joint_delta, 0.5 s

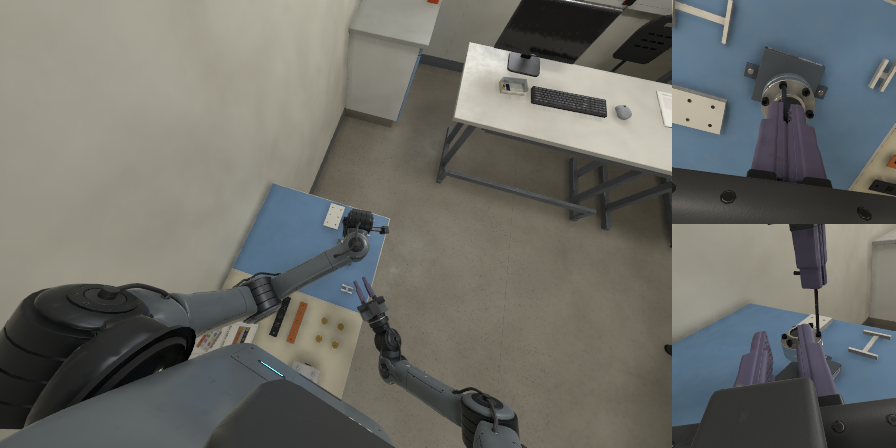R joints 21 25 -117 64 68 18 55, 309 -20 181, 61 79 0, 79 -61 0, 24. L joints 9 -5 -33 81 50 -92 90, 434 67 191, 0 -1 -100, -96 -29 0, 4. Torso joints 728. Base. Camera 207 25 1013, 29 16 -94, 47 -88 0

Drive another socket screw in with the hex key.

R501501499504500499498500 L526472496453678513826496 T499 B500500500
